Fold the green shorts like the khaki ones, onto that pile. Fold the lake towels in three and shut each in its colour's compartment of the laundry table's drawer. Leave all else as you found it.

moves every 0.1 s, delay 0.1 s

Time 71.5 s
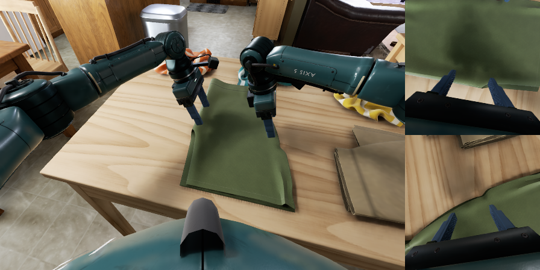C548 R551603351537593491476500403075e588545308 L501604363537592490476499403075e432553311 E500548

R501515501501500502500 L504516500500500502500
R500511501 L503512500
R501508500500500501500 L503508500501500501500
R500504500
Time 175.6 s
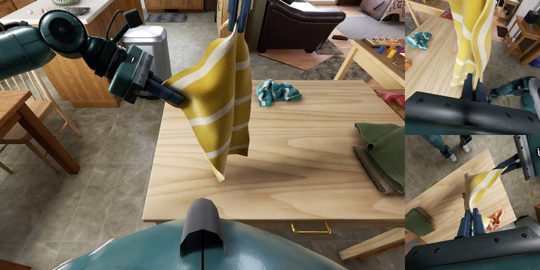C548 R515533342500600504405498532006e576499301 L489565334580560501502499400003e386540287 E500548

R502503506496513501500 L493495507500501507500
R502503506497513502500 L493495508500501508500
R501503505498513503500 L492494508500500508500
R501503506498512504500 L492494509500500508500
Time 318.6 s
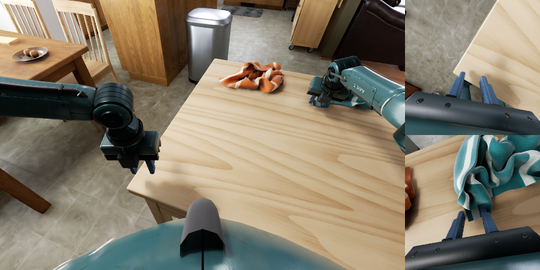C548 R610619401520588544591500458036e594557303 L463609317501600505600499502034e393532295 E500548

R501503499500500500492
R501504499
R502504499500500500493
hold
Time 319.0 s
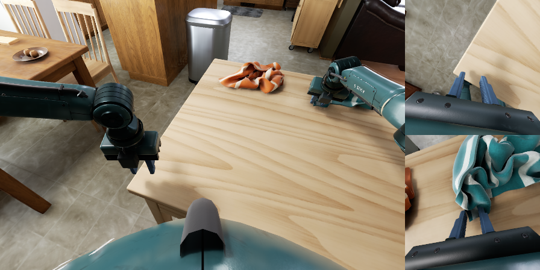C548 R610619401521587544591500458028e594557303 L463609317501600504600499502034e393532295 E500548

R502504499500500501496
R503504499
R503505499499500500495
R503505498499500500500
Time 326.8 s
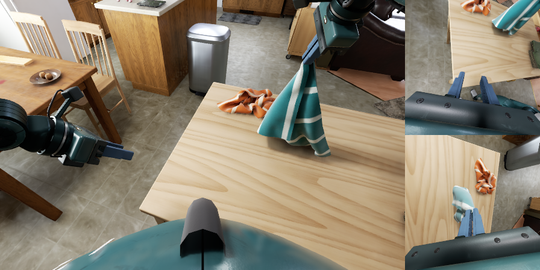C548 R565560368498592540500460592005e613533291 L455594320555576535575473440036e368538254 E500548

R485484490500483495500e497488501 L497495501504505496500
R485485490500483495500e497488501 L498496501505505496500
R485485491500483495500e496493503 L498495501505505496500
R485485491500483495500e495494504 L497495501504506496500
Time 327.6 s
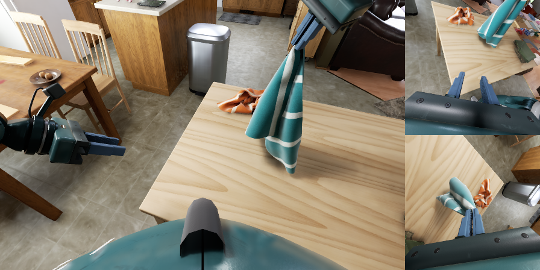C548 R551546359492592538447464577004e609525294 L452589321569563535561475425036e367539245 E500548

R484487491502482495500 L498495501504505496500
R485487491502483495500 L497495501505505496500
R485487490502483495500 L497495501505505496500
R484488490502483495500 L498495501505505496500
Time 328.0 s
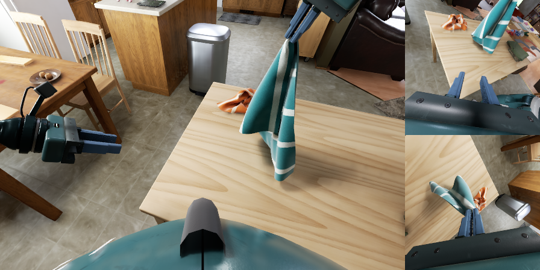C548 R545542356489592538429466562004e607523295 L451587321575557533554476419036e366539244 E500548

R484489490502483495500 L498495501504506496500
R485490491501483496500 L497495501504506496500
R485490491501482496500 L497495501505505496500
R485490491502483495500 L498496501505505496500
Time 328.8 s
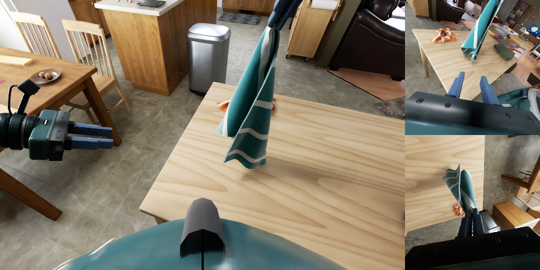C548 R532533347483592536404476515004e601518298 L449583322586543528538482409036e366540243 E500548

R485493491503483496500 L498495501505505496500
R484493491504483496500 L498495501504505496500
R485493490504483496500 L497496501504505496500
R485494490503483495500 L497496501505505496500
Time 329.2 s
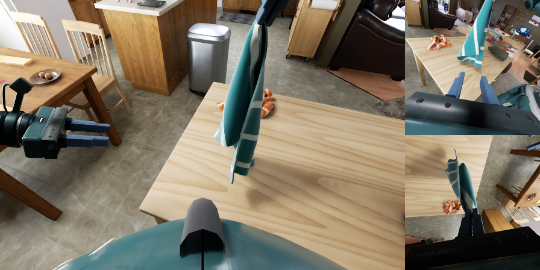C548 R525530343479591536402482489004e598517299 L448581322590536523530487405036e366540244 E500548

R485495490503483495500 L498495501505506496500
R485495491504483496500 L498495501504506496500
R485495491504483496500e497499502 L498495501504505496500e501506503
R485496490503483496500e492494502 L498495501505505496500e502511502
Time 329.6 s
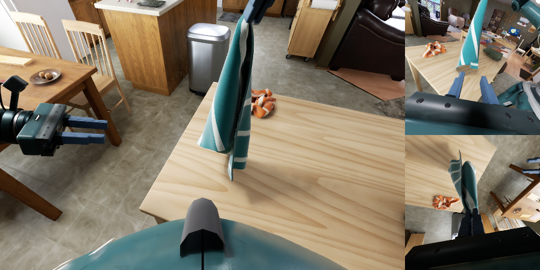C548 R519528339476591535407490464004e595515300 L447579323594529518521492403036e367540246 E500548

R484496490503484496500 L497496500505505496500e502513501
R486497492503485496500 L497495501504505496500e502512502
R488497493503487497500 L497496501503504497500e501509501
R492498494502490498500 L499497500503503498500e501506502
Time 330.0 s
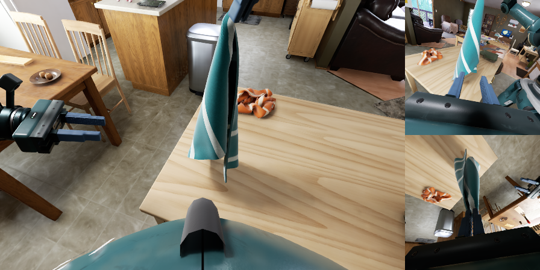C548 R513526335474591533418498443004e592513302 L446577323597523513514497401036e367545247 E500548

R494499496501493498500 L500498500502502498500
R497499498501496499500
R499500499 L499500501
hold
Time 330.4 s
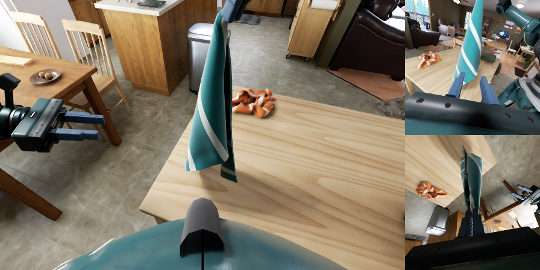C548 R511526334473591533423501436004e590512302 L446576323597520511511499401036e367547248 E500548

hold
hold
hold
hold
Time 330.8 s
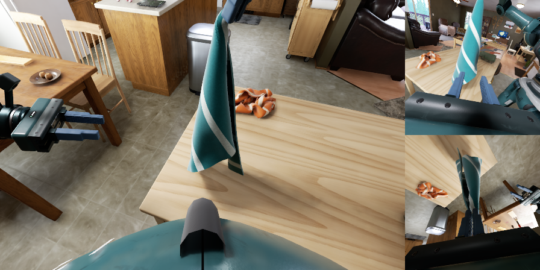C548 R511526333473590533423500436004e590513302 L446576323597520511511499401036e367547248 E500548

hold
hold
B499502498
B498507491
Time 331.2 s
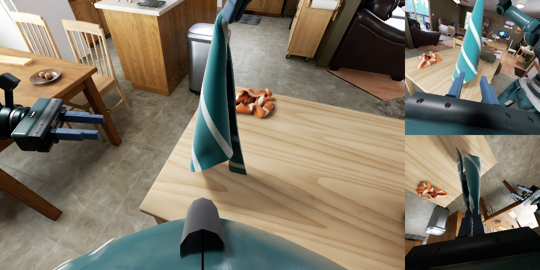C548 R511526333473590533423500436004e590513302 L446576323597520511511499401036e367547248 E500548

B497513481
B495520471
B494526463
B493530457
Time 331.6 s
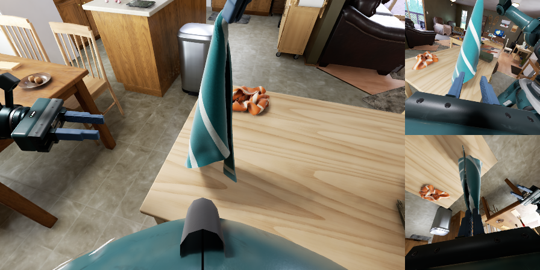C548 R511526333473590533423500436004e590513304 L446576323597520511511499401036e368547247 E500548

B493533453
L500500500 B493534451
B493535450
B493533453
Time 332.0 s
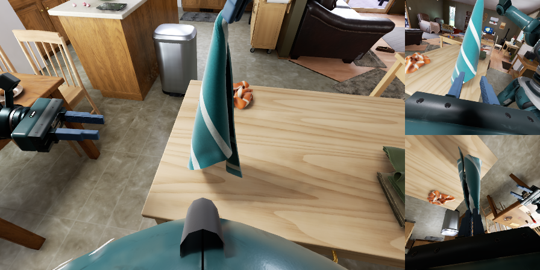C548 R511526333473590533423500436004e590513304 L446576323597520511511499401036e369547246 E500548

B493529458
B494525464
B495519471
B497513481
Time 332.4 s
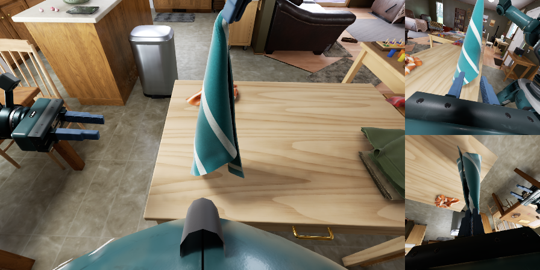C548 R511526333473590533423500436004e590513304 L446576323597520511511499401036e368547247 E500548

B499506491
hold
hold
hold
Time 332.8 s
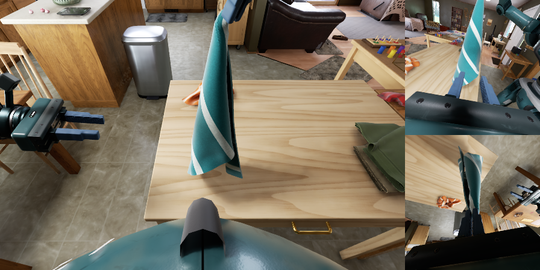C548 R511526333473590533423500436004e590513302 L446576323597520511511499401036e367547248 E500548

hold
hold
hold
hold
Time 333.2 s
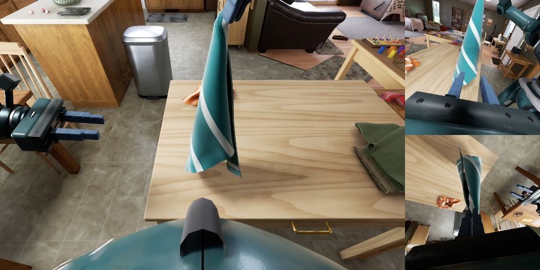C548 R511526333473590533423500436004e590513302 L446576323597520511511499401036e367547248 E500548

hold
hold
hold
hold
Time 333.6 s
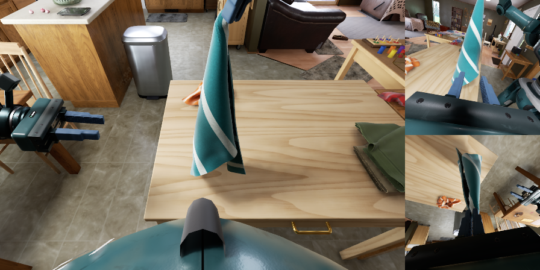C548 R511526333473590533423500436004e590513302 L446576323597520511511499401036e367547248 E500548

hold
hold
hold
hold
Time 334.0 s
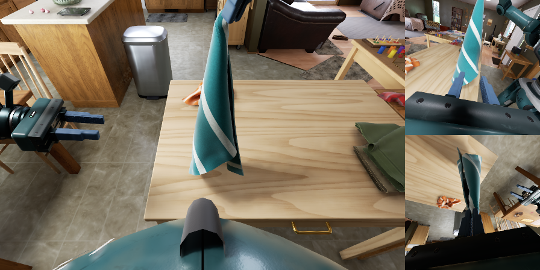C548 R511526333473590533423500436004e590513302 L446576323597520511511499401036e367547248 E500548

hold
hold
hold
hold
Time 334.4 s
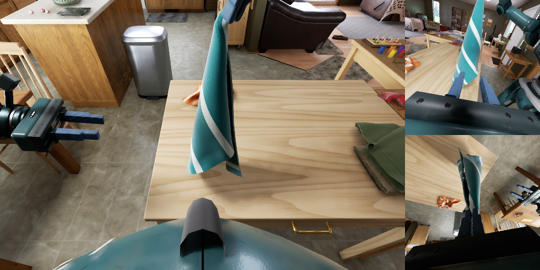C548 R511526333473590533423500436004e590513302 L446576323597520511511499401036e367547248 E500548

hold
hold
hold
hold
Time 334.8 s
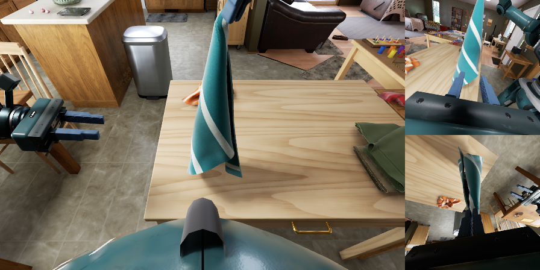C548 R511526333473590533423500436004e590513302 L446576323597520511511499401036e367547248 E500548

hold
hold
hold
hold
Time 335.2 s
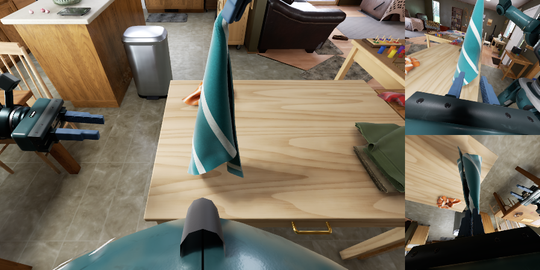C548 R511526333473590533423500436004e590513302 L446576323597520511511499401036e367547248 E500548

hold
hold
hold
hold
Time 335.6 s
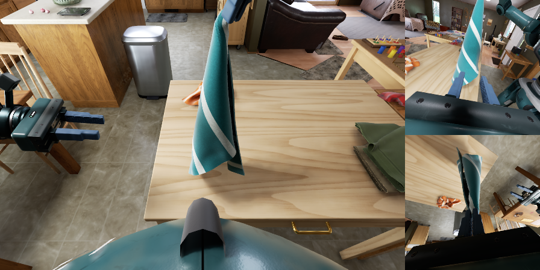C548 R511526333473590533423500436004e590513302 L446576323597520511511499401036e367547248 E500548

hold
hold
hold
hold
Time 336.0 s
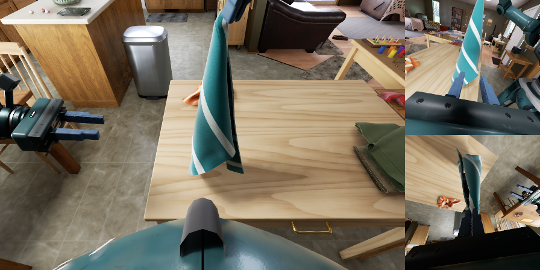C548 R511526333473590533423500436004e590513302 L446576323597520511511499401036e367547248 E500548

hold
hold
hold
hold
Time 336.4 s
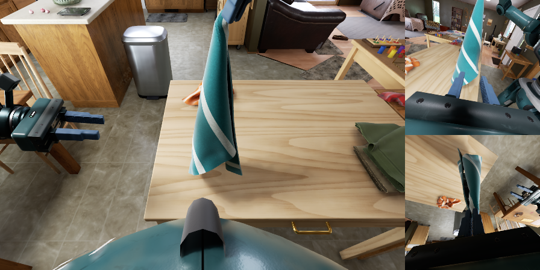C548 R511526333473590533423500436004e590513302 L446576323597520511511499401036e367547248 E500548

hold
hold
hold
hold
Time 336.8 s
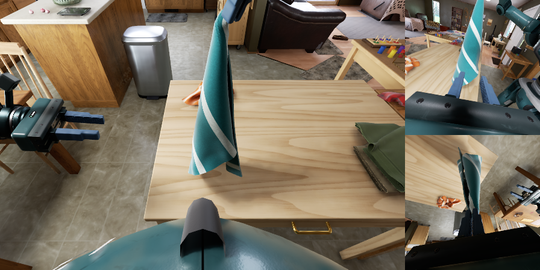C548 R511526333473590533423500436004e590513302 L446576323597520511511499401036e367547248 E500548

hold
hold
hold
hold
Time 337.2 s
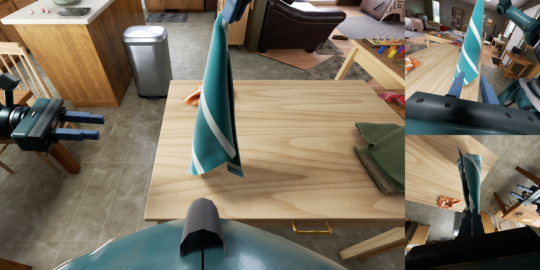C548 R511526333473590533423500436004e590513302 L446576323597520511511499401036e367547248 E500548

hold
hold
hold
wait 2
R500500500499502501500 L501501500
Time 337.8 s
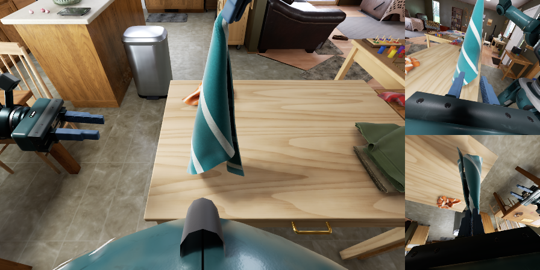C548 R511526333473590533423500436004e590513302 L446576323597520511511499401036e367547248 E500548

R500500500498505502500 L501502500
R500499500498508503500 L502504499500500501500
R501499500497510504500 L503506499
R501499500496513505500 L504507499500499501500
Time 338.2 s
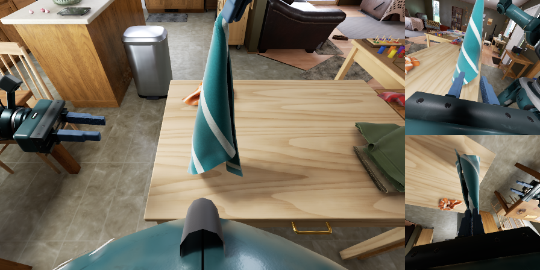C548 R511526333473590533418496443004e590513302 L446577323597521511511499401036e367547248 E500548

R501499500495515506500 L504507498
R500499500495515506500 L503507498500500501500
R500499500495515506500 L503507499500500502500
R500499500495515506500 L504507499
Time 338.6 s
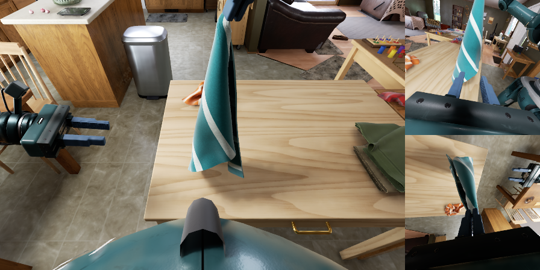C548 R511526333472591532409485462004e590512302 L448580323597522512512499401036e367548248 E500548

R501498500495515506500 L504508498499499501500
R501498500495515506500 L504508499499499501500
R500499500495515506500 L503508499500500502500
R500500501495515506500 L504507499
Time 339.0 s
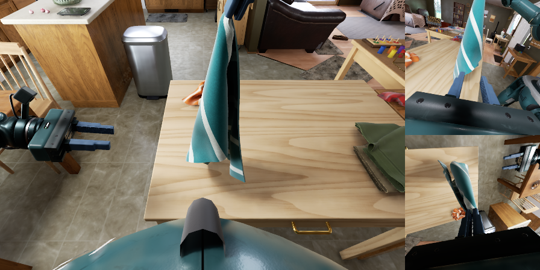C548 R511525333471590531404475485004e591512302 L450584322596524512513499401036e368549249 E500548

R501499501494515506500 L504507499500499501500
R501498500494515506500 L504507499500499501500
R500498500495515505500 L503507498
R500499500495515505500 L503508499500500502500
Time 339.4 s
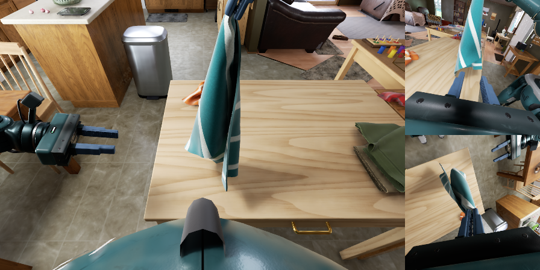C548 R511525334470591530406466509004e591512301 L451587322596526513513499401036e368549249 E500548

R500499500495515506500 L503508499
R501499500495515506500 L504507499500499501500
R501499500495514506500 L504507498499499501500
R500498500494515506500 L504507499
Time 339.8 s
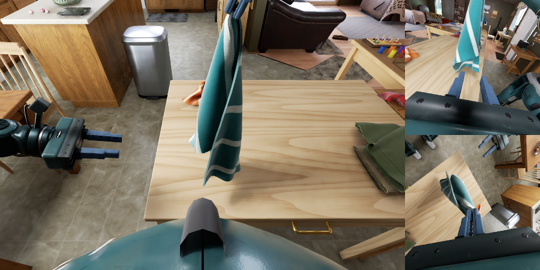C548 R511524334470590530414460532004e592511301 L453590321595528513514499401036e368550250 E500548

R500498500494515506500 L504508499500500502500
R500499500494515505500 L504508499
R501500500494515505500e502496497 L503507498500499501500
R501499500495515505500 L503507498500499501500
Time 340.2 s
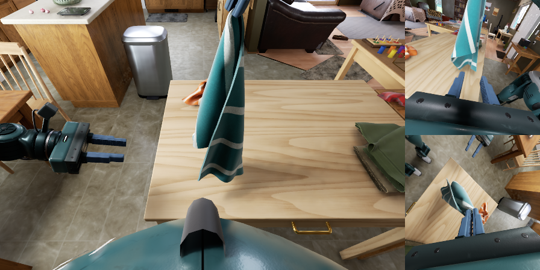C548 R511524334469591529427458554004e592511301 L454593321594530514515499401036e368551250 E500548

R501499500495515506500 L503507498
R500499500494515506500 L504507499500500502500
R500499500494514505500 L504508500
R500498500494514505500 L504507499500499501500
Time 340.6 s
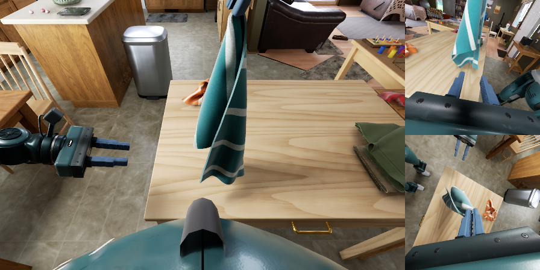C548 R512523334468590528445458572004e593510300 L456596320594532514515499401036e369552251 E500548

R500499500494515506500 L503508498499499501500
R501499501494515506500 L503508499
R501499501494515505500 L504508499500500502500
R501499501494515505500 L504508499500499502500
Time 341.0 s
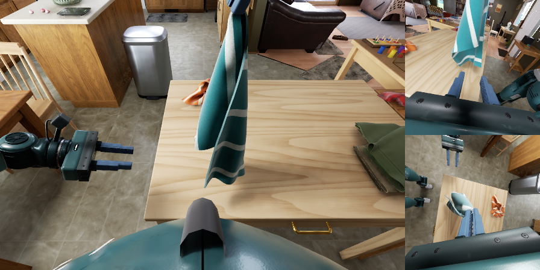C548 R512523334466590527466462586004e593510299 L457600320593533515516499401036e369554251 E500548

R501499500494515505500 L504508499
R501499500494515505500 L504508498500500501500
R500498500494514505500 L504508498500500502500
R500498500495513505500 L504507499
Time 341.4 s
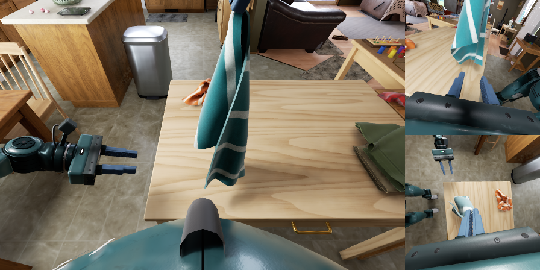C548 R512523334466590526489468594004e594509299 L459603319592535515517499401036e369555252 E500548

R500499500496512504500 L504507499500499501500
R501499500497509503500 L503505499
R500499500497506502500 L502503499
hold
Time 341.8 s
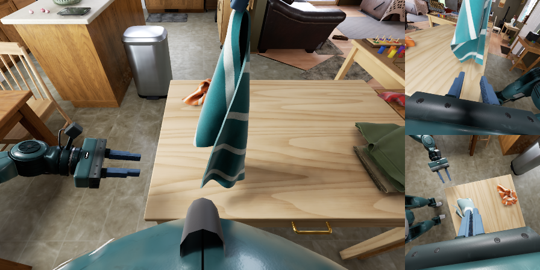C548 R512522334465590526506474596004e594509298 L461606319592537516518499402036e370556253 E500548

L500501500
hold
hold
hold
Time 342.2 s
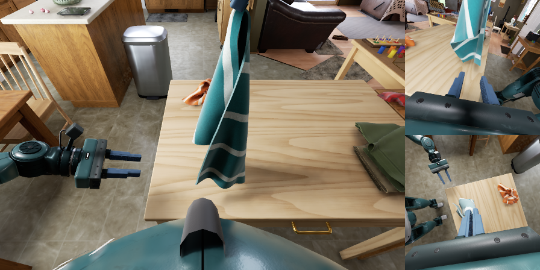C548 R512522334465590526507475597004e594509298 L461606319592537516518500402036e370556253 E500548

hold
hold
hold
hold
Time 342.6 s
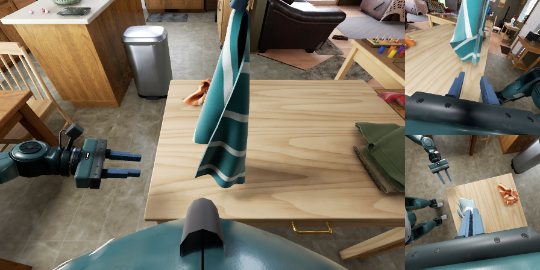C548 R512522334465590526507475597004e594509298 L461606319592537516518500402036e370556253 E500548

hold
hold
hold
hold
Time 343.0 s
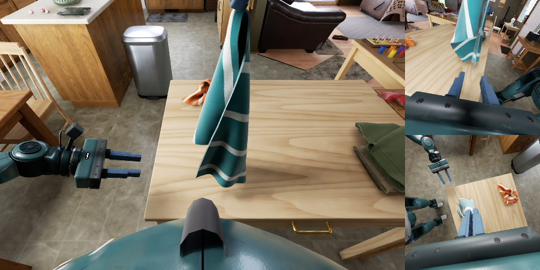C548 R512522334465590526507475597004e594509298 L461606319592537516518500402036e370556253 E500548

hold
hold
hold
hold
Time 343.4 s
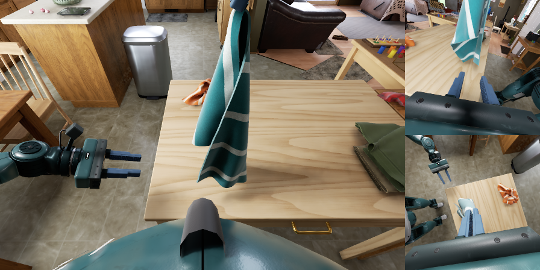C548 R512522334465590526507475597004e594509298 L461606319592537516518500402036e370556253 E500548

hold
hold
hold
hold
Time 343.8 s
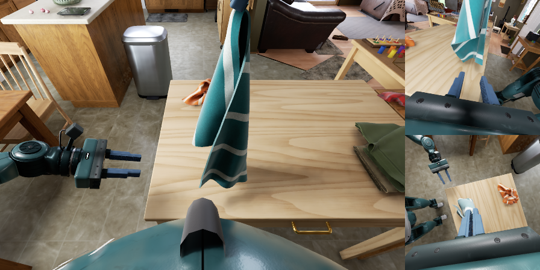C548 R512522334465590526507475597004e594509298 L461606319592537516518500402036e370556253 E500548

hold
hold
R500500500500502500500 L501501500499500501509
R500500500500504500500 L503502501
R500500500500506500500 L505502502
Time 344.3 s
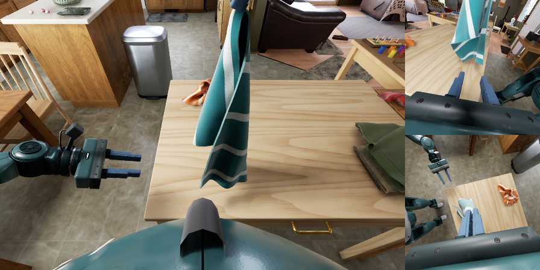C548 R512522334465590526508475597004e594508298 L461606319591537516518499402040e370556253 E500548

R500500500500508500500 L506503503500501501500
R500500500500510500500 L507504504
R500500500500511500500 L507504504500500502500
R500499500500511500500 L508504504500500502500
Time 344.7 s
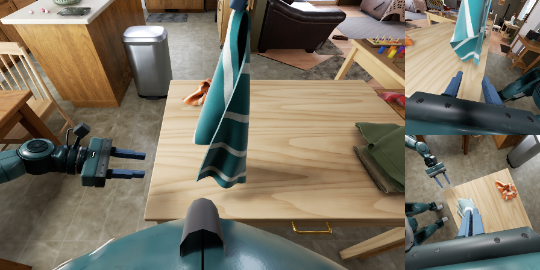C548 R512522334468590530519475595004e594507298 L463607320591538515517499401045e371558255 E500548

R500499500500511500500 L508504504e503501509
R500500500500511500500 L508505503499500501500
R500500500500512500500 L508505503499501502500
R500500500500512500500e497490496 L508505504500501502500
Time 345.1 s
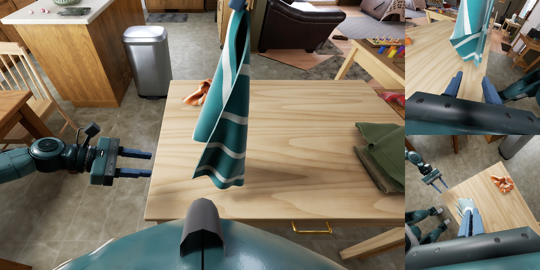C548 R512522334474590535535475590004e592505297 L467609321590540515517499401045e372559259 E500548

R500500499500511500500 L508505504500500502500
R500500499500511500500 L508505503500500502500
R501500500500511500500 L508504503
R500500500500511500500 L508504504500501501500
